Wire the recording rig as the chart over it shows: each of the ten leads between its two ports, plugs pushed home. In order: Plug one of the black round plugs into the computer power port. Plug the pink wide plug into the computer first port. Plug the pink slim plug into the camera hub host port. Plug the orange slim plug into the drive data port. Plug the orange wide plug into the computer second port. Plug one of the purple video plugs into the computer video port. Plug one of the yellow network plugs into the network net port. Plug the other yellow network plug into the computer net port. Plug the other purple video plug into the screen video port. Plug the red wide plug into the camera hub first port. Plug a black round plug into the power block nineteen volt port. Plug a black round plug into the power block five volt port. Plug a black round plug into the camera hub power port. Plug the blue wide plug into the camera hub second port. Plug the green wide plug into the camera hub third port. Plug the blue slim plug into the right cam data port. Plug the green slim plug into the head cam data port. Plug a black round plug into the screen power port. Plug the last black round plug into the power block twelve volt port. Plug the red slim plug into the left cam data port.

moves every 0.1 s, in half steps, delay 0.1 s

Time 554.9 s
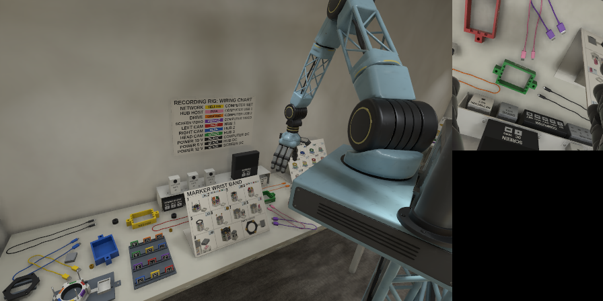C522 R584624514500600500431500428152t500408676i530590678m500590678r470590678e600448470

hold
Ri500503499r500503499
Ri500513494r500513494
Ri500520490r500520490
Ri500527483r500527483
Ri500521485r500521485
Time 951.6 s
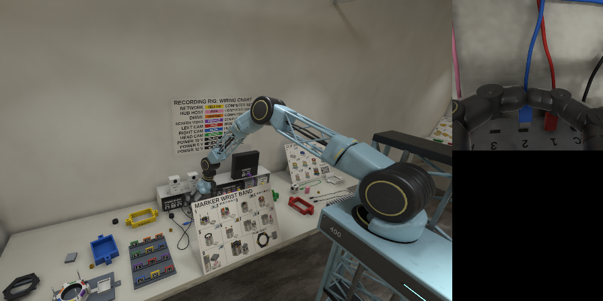C522 R471701518486599497413486452000t500487658i530599674m500507660r470599674e541546471

R498504508
R496500507i500501500r500501500
R494500507500500502500
R496500507
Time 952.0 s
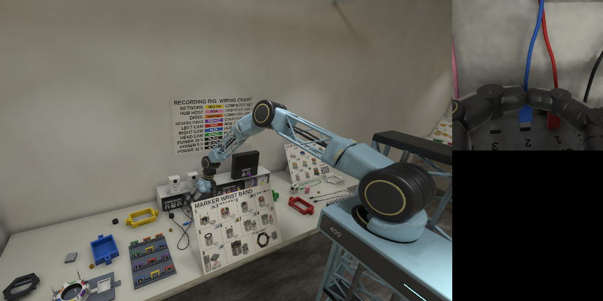C522 R470702519485599492413483453000t500487658i530600674m500507661r470600674e544551475

R499500506
R499500504
hold
R499500504
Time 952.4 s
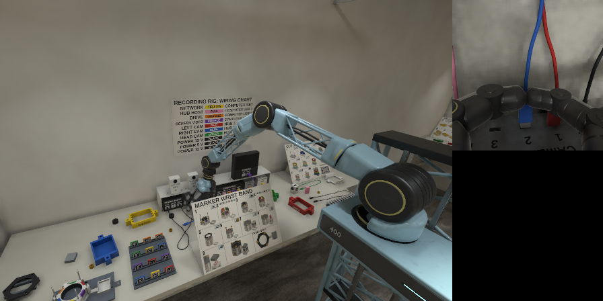C522 R469702520484598492413482453000t500487658i530600674m500507660r470600674e545552475

hold
hold
R500498502t500504498i500499500m500494496r500499500
Rt500505498i500497501m500493496r500498501
Rt500505497i500496501m500492495r500497501
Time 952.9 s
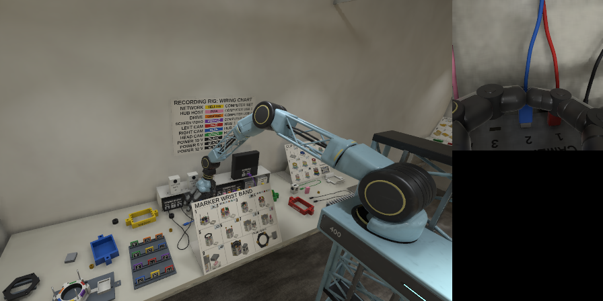C522 R469702521484598492413482453000t500487658i530600674m500507660r470600674e545552475

Rt500506497i500497501m500490494r500496501
Rt500507496i500498501m500489493r500497501
hold
Ri500499501r500499501
R497498503
hold
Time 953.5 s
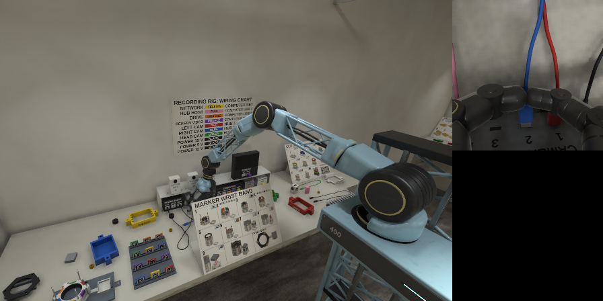C522 R469702521484598492413482453000t500487658i530595676m500507660r470595676e545552475

R500498502
hold
hold
hold
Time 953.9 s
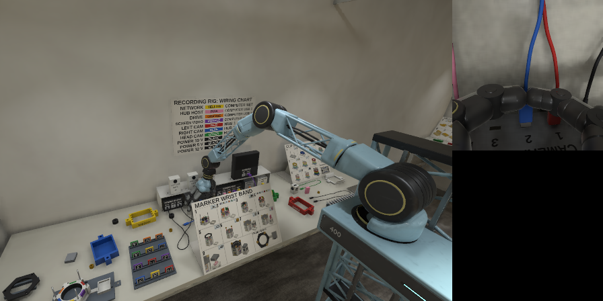C522 R469702521484598492413482453000t500487658i530595676m500507661r470595676e545552475

R497498503504498501500t500510494i500502499m500484489r500502499
R495496505509494504500t500513492i500501499m500480486
R494494507513492507500m500479486r500501500
R494492509514492509500i500499500r500499500
R492492509510494508500
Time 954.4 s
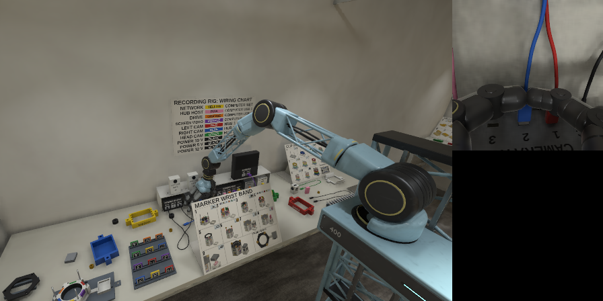C522 R469702521482598496415483450000t500487658i530596676m500507661r470596676e544550475

R492490509t500514491m500479485
R494492511
R494494511504500501500
R494494511
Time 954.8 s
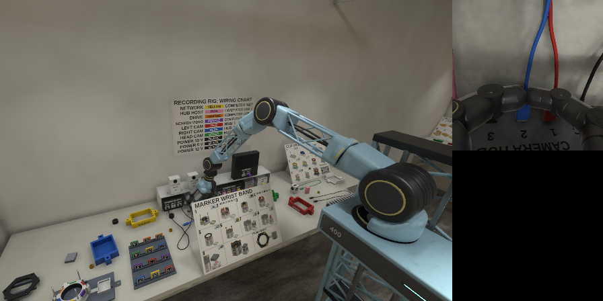C522 R468701521479598500417482447000t500487659i530595676m500507661r470594676e545548475

hold
R494494509
R494494511
R492492510
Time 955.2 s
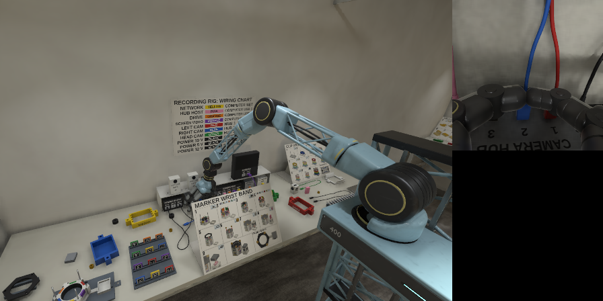C522 R468701522479598501417483447000t500487659i530595676m500507661r470594676e545548474

hold
hold
hold
R494494507
R497494503
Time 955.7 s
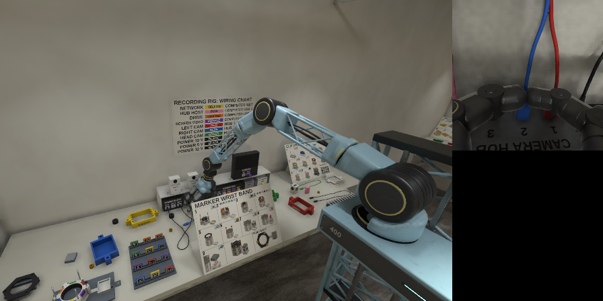C522 R468701522479598501417483447000t500487659i530595676m500507661r470594676e545548474

R498494500t500509493i500508497m500486489r500508496
R498494498500498500500t500500497i500516491m500500496r500520489
R500494498t500494499i500521487m500509499r500524486
R503494497t500493500i500519487m500511500r500520487
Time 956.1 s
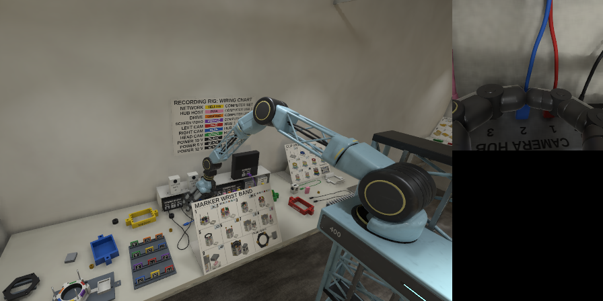C522 R468701522479598501417483447000t500486658i530606670m500508659r470608669e545548474

R503490495t500493500m500510501r500512490
R504484493t500497500i500508494m500505501
R504470493i500505496m500501500r500504496
R508454491500496500500
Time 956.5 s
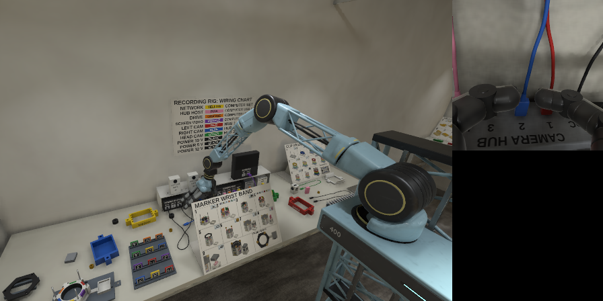C522 R469698521479598501417483446015t500480658i530623658m500518660r470620661e545545474

R527426489502476498500
R550402488505452497500
R562390487505442497500
R565390483505440497500
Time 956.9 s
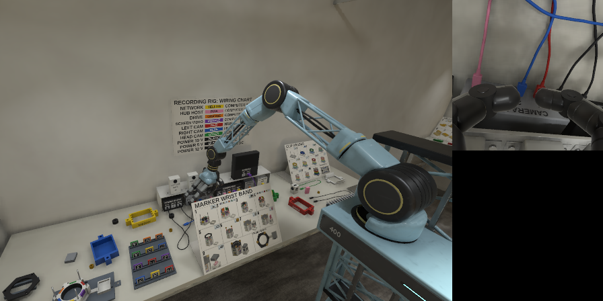C522 R476681519480598499432485428015t500480658i530624657m500518660r470621660e553531474

R563390485505438497500r500505496
R565390485505438497500
R566388486505440497500r500503497
R567388484504440499500
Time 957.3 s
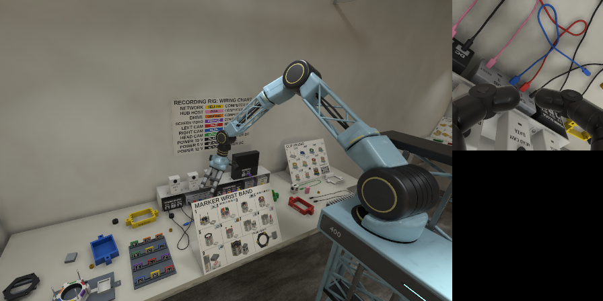C522 R490658515483598496470491405015t500480658i530624657m500518660r470625657e571513473

R565388483504438499500
R561394484504442501500
R535432489502464500500
R513476497
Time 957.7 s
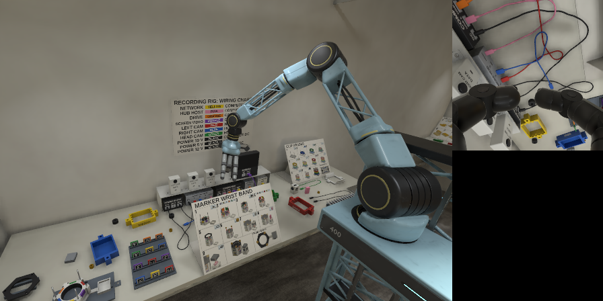C522 R503635512484599494512496401015t500480658i530625657m500518660r470625657e590497468

hold
hold
hold
Re489496494
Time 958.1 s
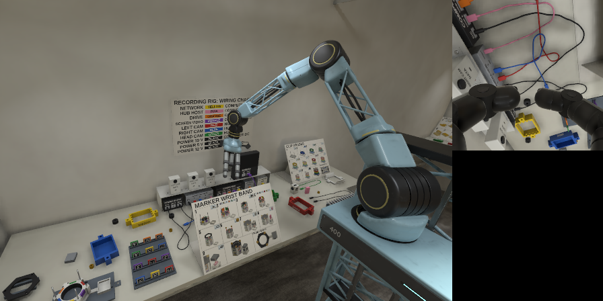C522 R503634512485599493514495401015t500480658i530625657m500518660r470625657e592496468

Re479490485
Re473486482
hold
hold
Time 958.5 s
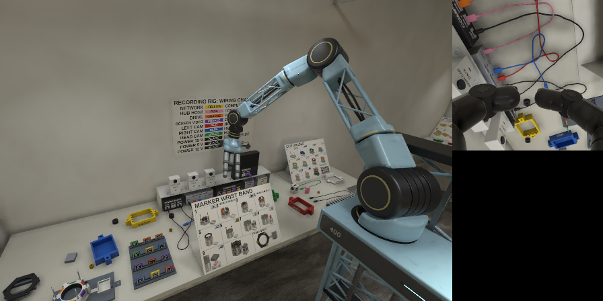C522 R503634512485599493514495401015t500480658i530625657m500518660r470625657e589494465

hold
hold
hold
hold
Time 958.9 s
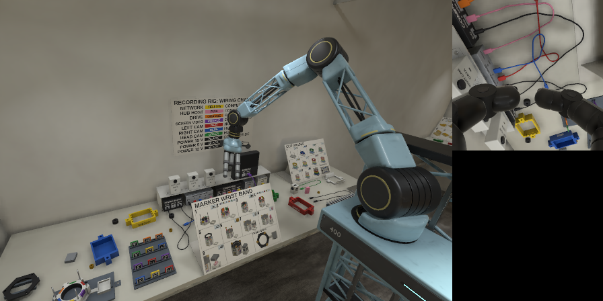C522 R503634512485599493514495401015t500480658i530625657m500518660r470625657e588494465

hold
B496500500
B491500500
B485500500
B479500500
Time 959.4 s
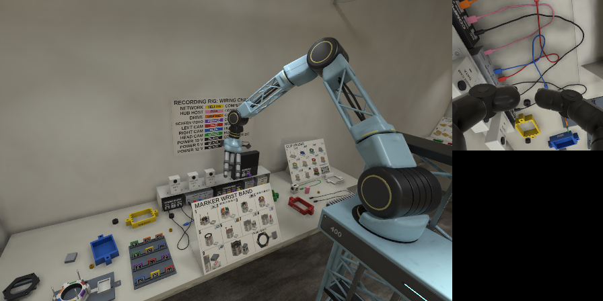C522 R504634512485599493514495401015t500480658i530625657m500518660r470625657e589494466

B473500500
B467500499
B462500499
B457500499
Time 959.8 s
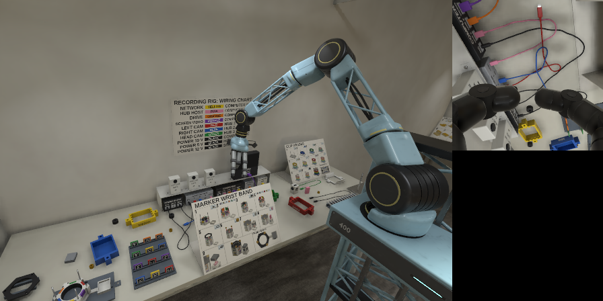C522 R514634518485599493514495401015t500480658i530625657m500518660r470625657e599494471

B452500500
B447500500
B443500499
B439500499
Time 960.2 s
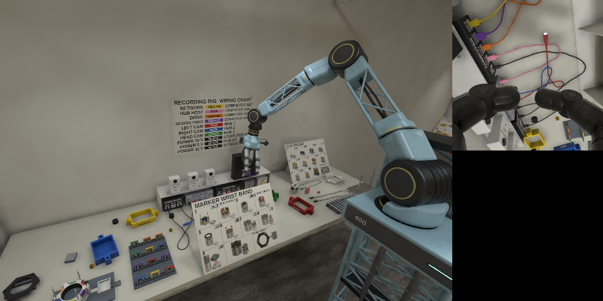C522 R532634527485599493514495401015t500480658i530625657m500518660r470625657e617494480

B435500499
B432500499
B430500499
B429500500
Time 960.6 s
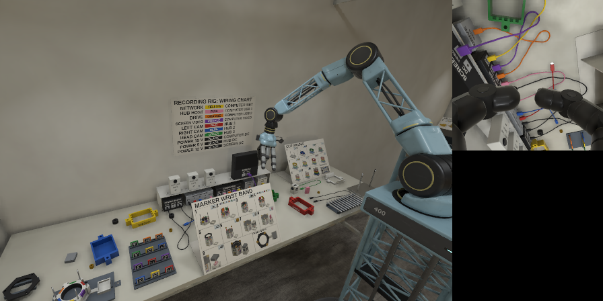C522 R557634540485599493513495401015t500480658i530625657m500518660r470625657e642494493

B427500500
B426500499
B425500499
B425500499
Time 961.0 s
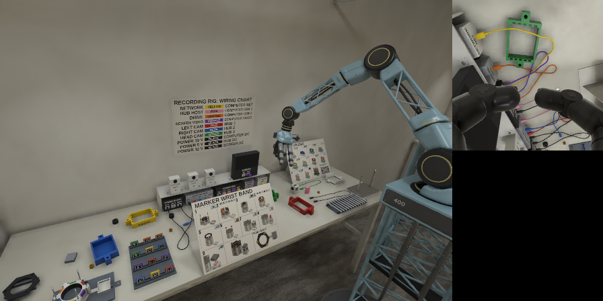C522 R585634554485599493513495401015t500480658i530625657m500518660r470625657e670494507

B426500499
B427500499
B428500499
B430500500
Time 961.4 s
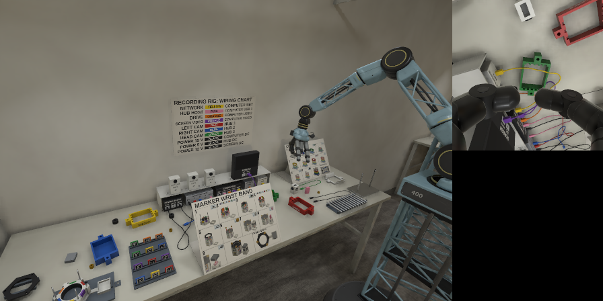C522 R614634569485599493513495401015t500480658i530625657m500518660r470625657e699494521

B433500500
B436500499
B439500499
B443500499
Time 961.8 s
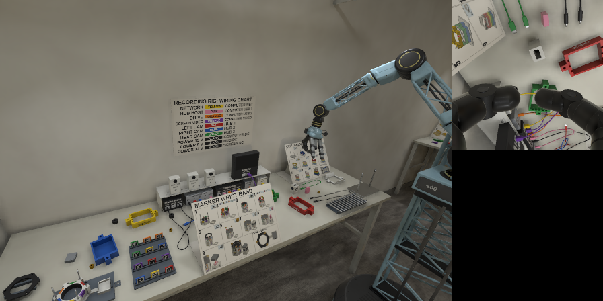C522 R640634582485599493513495401015t500480658i530625657m500518660r470625657e725494535

B447500500
B452500500
B457500500
B462500499
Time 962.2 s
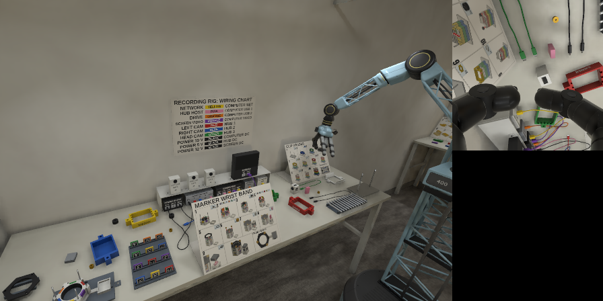C522 R661634593485599493513495401015t500480658i530625657m500518660r470625657e746494545

B468500499
B473500500
B479500500
B485500500
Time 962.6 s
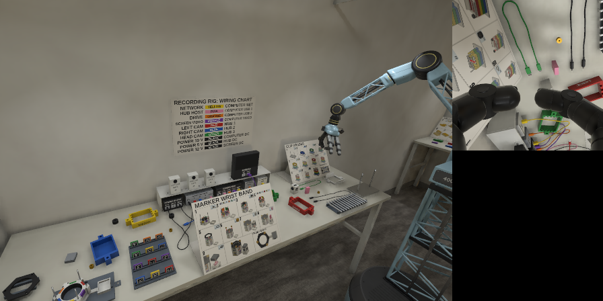C522 R674634600485599493513495401015t500480658i530625657m500518660r470625657e759494551

B491500500
hold
hold
hold
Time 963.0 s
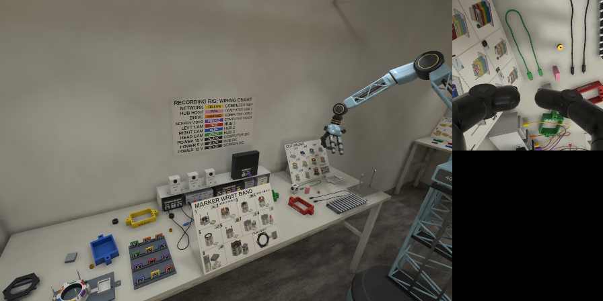C522 R678634602485599493513495401015t500480658i530625657m500518660r470625657e763494554

R499550496e470516506
R499602494e454542523
R497628493e458562536
R499622496
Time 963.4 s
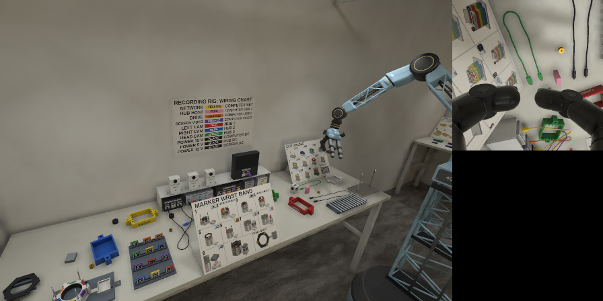C522 R678644601485599493513495401015t500480658i530625657m500518660r470625657e757498556

R502620492
R500622492502498500500
R499624494
R499612496
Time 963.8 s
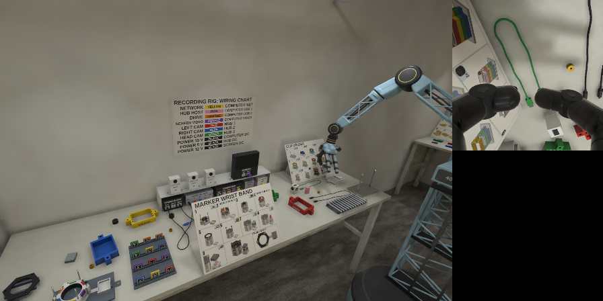C522 R677671599485599493513495401015t500480658i530625657m500518660r470625657e750514564

R501568496
R500524498
hold
hold
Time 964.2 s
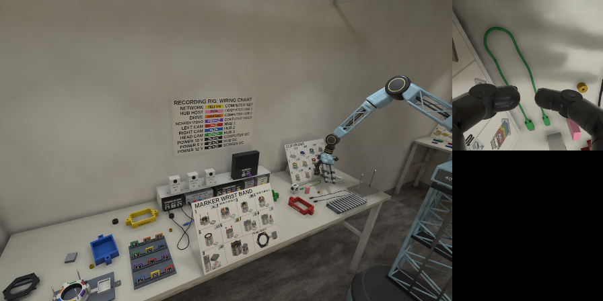C522 R677687599485599493514495401015t500480658i530625657m500518660r470625657e746524568

hold
hold
R503526505498502500500
R505554507
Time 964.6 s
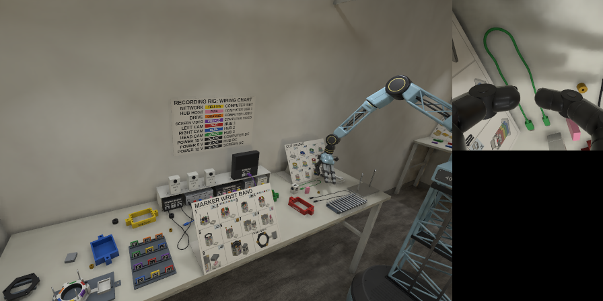C522 R677687599485599493514495401015t500480658i530625657m500518660r470625657e746524568

R505564507
R503554507
R502544502
R500536502
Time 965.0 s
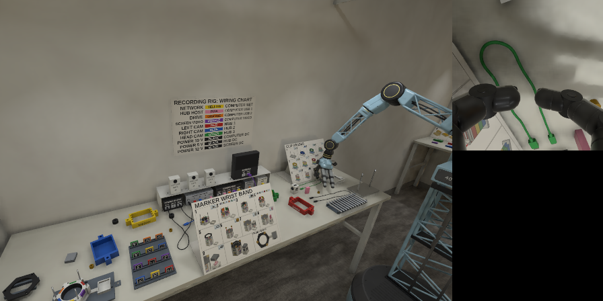C522 R678697600485599492513494401015t500480658i530625657m500518660r470625657e744534572

R500526502
R500516500
R500512500
R500512500
